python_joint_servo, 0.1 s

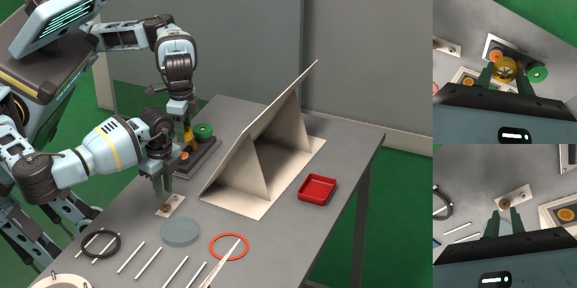R joints 126 47 -86 96 94 -98 74, 542 -266 72, 0 0 -100, 42 91 0, 24. L joints 133 -1 -88 67 -79 97 -114, 537 -54 115, 0 1 -100, 4 100 1, 47. Torso joints 358. Base. Camera 1087 -1619 1205, -23 79 -57, 97 25 -4
right.servo_j([2.203, 0.822, -1.501, 1.671, 1.649, -1.706, 1.291])
right.gripper.move(0.024)
left.servo_j([2.319, -0.015, -1.532, 1.161, -1.386, 1.693, -1.995])
left.gripper.move(0.047)
torso.move(0.358)
base.move(0.000, 0.000, 0.000)

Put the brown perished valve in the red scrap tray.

right.servo_j([2.201, 0.824, -1.502, 1.672, 1.645, -1.705, 1.289])
left.servo_j([2.312, -0.074, -1.534, 1.108, -1.394, 1.683, -1.991])
left.gripper.move(0.037)
